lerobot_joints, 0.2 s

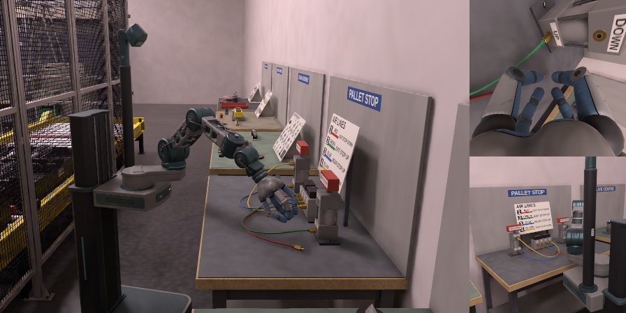R joints -25 61 44 76 -12 17 35, 773 -254 105, 66 -23 -72, 26 -83 50, 28, tips 0 -24 158, 23 0 158, 0 23 157, -23 0 157. Torso joints 578. Base. Camera 890 -1670 670, -21 95 -24, 97 22 1
{"j1.pos": -25.2, "j2.pos": 61.2, "j3.pos": 43.8, "j4.pos": 76.1, "j5.pos": -12.0, "j6.pos": 16.7, "j7.pos": 35.5, "grip.pos": 17, "thumb_x.pos": 0.0, "thumb_y.pos": -23.6, "thumb_z.pos": 157.6, "index_x.pos": 23.3, "index_y.pos": 0.0, "index_z.pos": 157.6, "middle_x.pos": 0.0, "middle_y.pos": 23.2, "middle_z.pos": 157.2, "ring_x.pos": -23.3, "ring_y.pos": 0.0, "ring_z.pos": 157.2, "t1.pos": 577.5, "forward.pos": 0.0, "left.pos": 0.0, "turn_left.pos": 0.0}

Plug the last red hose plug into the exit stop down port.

{"j1.pos": -28.5, "j2.pos": 63.8, "j3.pos": 44.4, "j4.pos": 79.1, "j5.pos": -5.1, "j6.pos": 10.2, "j7.pos": 40.1, "grip.pos": 17, "thumb_x.pos": 0.0, "thumb_y.pos": -23.6, "thumb_z.pos": 157.6, "index_x.pos": 23.2, "index_y.pos": 0.0, "index_z.pos": 157.5, "middle_x.pos": 0.0, "middle_y.pos": 23.3, "middle_z.pos": 157.1, "ring_x.pos": -23.2, "ring_y.pos": 0.0, "ring_z.pos": 157.2, "t1.pos": 577.5, "forward.pos": 0.0, "left.pos": 0.0, "turn_left.pos": 0.0}
